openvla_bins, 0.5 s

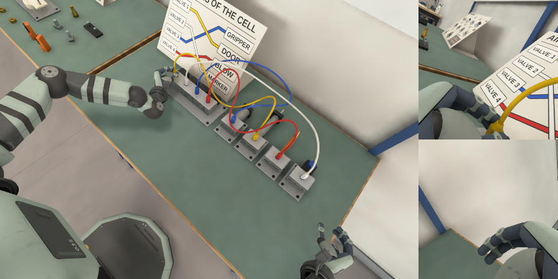R 294 221 549, 16 -59 79, 94 33 5, 30, tips 12 18 104, 20 61 105, 5 61 105, -8 34 56. L -134 -261 865, 68 -50 53, 70 66 -27, 8, tips 12 -29 103, 18 -48 106, 6 -51 105, -8 -34 50. Base. Camera 738, 7 -45 -89

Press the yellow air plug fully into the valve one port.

128 128 128 128 128 128 95 128 128 128 128 128 128 128 128 128 128 128 128 130 131 128 128 128 128 0 128 127 127 128 129 128 128 129 127 128 128 127 128 128 128
